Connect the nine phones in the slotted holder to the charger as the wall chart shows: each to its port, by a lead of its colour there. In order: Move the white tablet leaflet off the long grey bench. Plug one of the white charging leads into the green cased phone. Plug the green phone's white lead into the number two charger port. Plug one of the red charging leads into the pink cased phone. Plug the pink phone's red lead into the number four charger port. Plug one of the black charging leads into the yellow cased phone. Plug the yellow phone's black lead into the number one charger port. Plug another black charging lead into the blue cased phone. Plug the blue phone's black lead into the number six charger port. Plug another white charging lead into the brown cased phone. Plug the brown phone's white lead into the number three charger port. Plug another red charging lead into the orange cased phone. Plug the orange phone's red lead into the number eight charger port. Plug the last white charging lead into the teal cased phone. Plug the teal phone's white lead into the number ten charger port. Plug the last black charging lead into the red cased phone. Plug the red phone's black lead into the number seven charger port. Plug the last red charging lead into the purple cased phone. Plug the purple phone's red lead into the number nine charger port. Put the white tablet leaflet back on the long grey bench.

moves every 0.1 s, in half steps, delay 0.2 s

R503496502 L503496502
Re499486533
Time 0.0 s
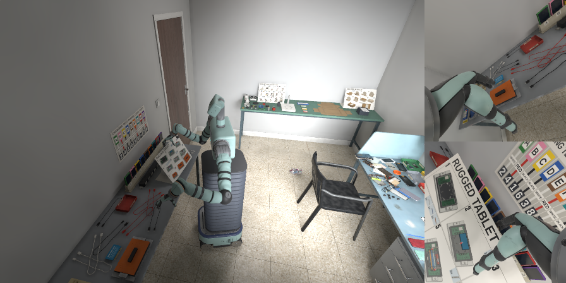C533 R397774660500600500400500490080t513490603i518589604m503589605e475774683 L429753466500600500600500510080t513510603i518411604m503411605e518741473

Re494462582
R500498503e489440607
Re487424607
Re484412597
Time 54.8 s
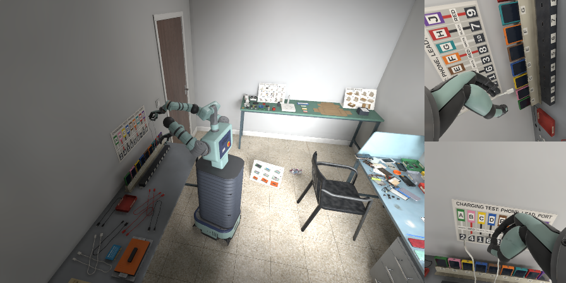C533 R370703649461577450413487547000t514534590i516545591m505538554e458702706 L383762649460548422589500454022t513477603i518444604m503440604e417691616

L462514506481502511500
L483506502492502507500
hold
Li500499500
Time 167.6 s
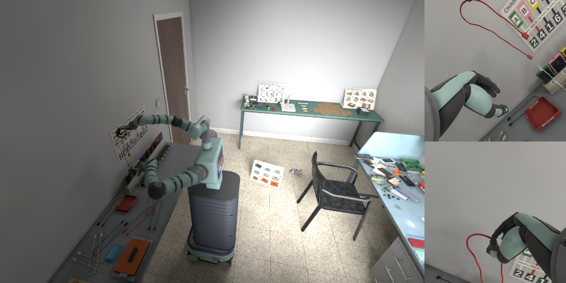C533 R333694576464576447407477530000t515532590i516543591m506537554e428692634 L362745537467594508592534480028t513481605i518440605m504440605e425704459

B519436500
B518440500
B517443500
B515447500
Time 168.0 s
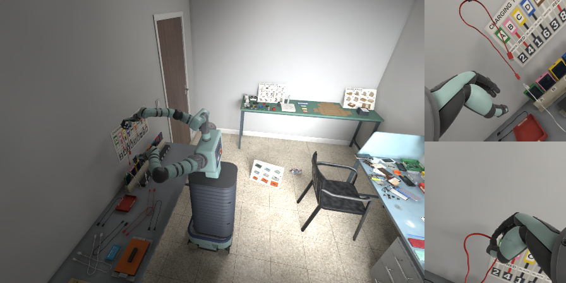C533 R331694606463576447408477530000t515532590i516543591m506537554e426692663 L360745567467594508592534480028t513481605i518440605m504440605e423704488

B514453500
B512459500
B510465500
B508472500
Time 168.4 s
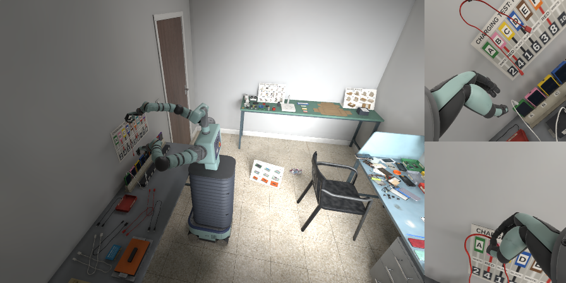C533 R330694629463576447408477530000t515532590i516543591m506537554e424692686 L359745589467594508592534480028t513481605i518440605m504440605e421704510

B506479500
B504487500
hold
hold
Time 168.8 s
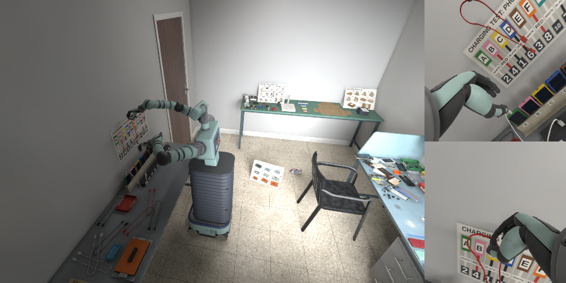C533 R329694639463576447408477530000t515532590i516543591m506537554e424692696 L358745600467594508592534480028t513481605i518440605m504440605e421704521

hold
hold
hold
hold
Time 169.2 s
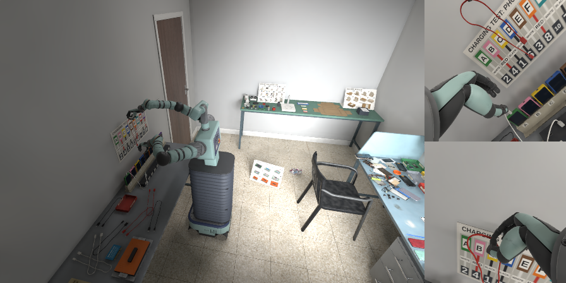C533 R329694637463577447408476530000t515532590i516543591m506537554e424692696 L358745598467594508592534480028t513481605i518440605m504440605e421704521

hold
hold
hold
hold
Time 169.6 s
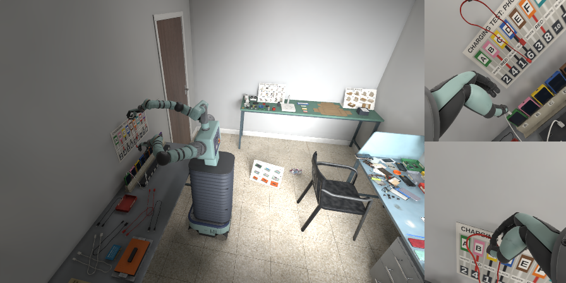C533 R329694638463576447408477530000t515532590i516543591m506537554e424692696 L358745599467594508592534480028t513481605i518440605m504440605e421704521

R503508502e488528498 L503506502e490526500
R501526506e473564502 L501524506e482560496
R498542506498500499500e468588502 L498540503e479582494
R498542503e470586499 L499540502e482582493
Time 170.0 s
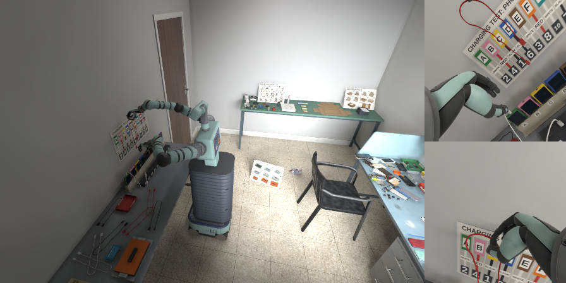C533 R329697638464577447407476530000t515532590i516543591m506537554e421699697 L358748599467594508592534480028t513481605i518440605m504440605e419710520

R503532500e474576494 L502530501500500500500e485574496
R510510500e480558489 L507512501e488556496
R513494500e490530487 L510496500e492530501
R512490502e498506493
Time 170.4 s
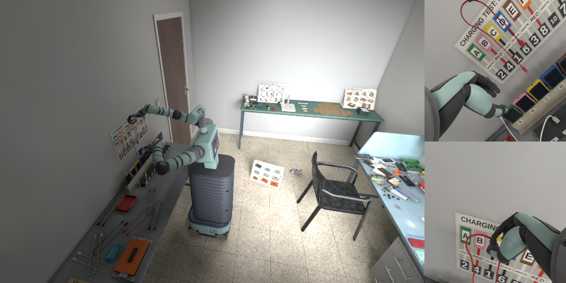C533 R328705638464576447407477530000t515532590i516543591m506537554e415715696 L357756599467594508592534480028t513481605i518440605m504440605e416726519

R509498502502500501500e500502497
Re500502497
hold
hold
